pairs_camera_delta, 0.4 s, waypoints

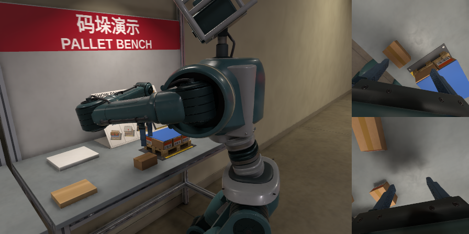R 141 4 1374, 4 97 25, 56 19 -81, 81. L -123 91 989, 4 96 26, 11 -26 96, 109. Base. Camera 444, -4 -97 -26

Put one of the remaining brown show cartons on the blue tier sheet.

R: position x=+59 y=-23 z=+99 rotation rx=+0.6 ry=+6.0 rz=+1.4 | L: position x=-3 y=+28 z=-27 rotation rx=+0.7 ry=+26.2 rz=+6.9 | base forward=+0 left=+0 turn_left=+0.0
